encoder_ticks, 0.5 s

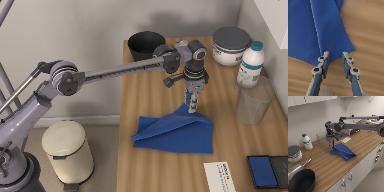R joints -20 53 95 0 91 8, 596 213 964, -1 -1 -100, -21 98 -1, 30. Camera 449 -498 1761, -1 69 -72, 100 -2 -4
1822,2651,3132,2043,3079,2137,30

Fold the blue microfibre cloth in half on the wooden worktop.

1819,2671,3126,2042,3074,2124,30
